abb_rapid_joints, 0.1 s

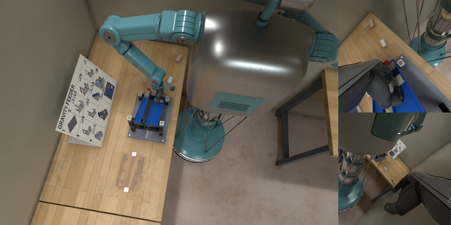R joints 34 50 -47 123 83 -74 -43, 303 -141 313, 0 0 -100, -14 99 0, 21, tips 15 22 125, 15 73 125, 6 43 74. L joints 21 75 -122 126 -14 -52 106, -52 324 115, -60 2 -80, -80 1 60, 11, tips 17 -28 106, 18 -64 107, 6 -44 69. Torso joints 491. Base. Camera -559 245 1282, 36 1 -93, 14 -99 5
T_ROB_R: MoveAbsJ [33.8,49.9,-46.9,123.3,82.9,-74.2,-42.6], vmax, fine, tool0;
T_ROB_R: g_MoveTo 21.4;
T_ROB_R: Set_thumb [15.4,21.5,124.5];
T_ROB_R: Set_index [15.0,72.7,125.2];
T_ROB_R: Set_middle [6.4,43.2,73.7];
T_ROB_L: MoveAbsJ [20.8,74.7,-121.6,125.7,-14.1,-51.7,106.1], vmax, fine, tool0;
T_ROB_L: g_MoveTo 10.7;
T_ROB_L: Set_thumb [16.9,-28.0,106.1];
T_ROB_L: Set_index [17.9,-63.8,107.5];
T_ROB_L: Set_middle [6.4,-43.6,69.4];
Set_torso [490.9];
Set_base [0.0,0.0,0.0];

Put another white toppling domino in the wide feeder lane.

T_ROB_R: g_MoveTo 21.9;
T_ROB_R: Set_thumb [15.5,21.6,124.6];
T_ROB_R: Set_index [15.1,73.2,125.4];
T_ROB_R: Set_middle [6.4,43.3,73.9];
T_ROB_L: MoveAbsJ [20.8,74.5,-121.5,125.7,-14.0,-51.9,106.1], vmax, fine, tool0;
T_ROB_L: g_MoveTo 10.0;
T_ROB_L: Set_thumb [16.8,-28.7,105.6];
T_ROB_L: Set_middle [6.4,-43.6,68.7];
Set_base [0.2,0.0,0.0];
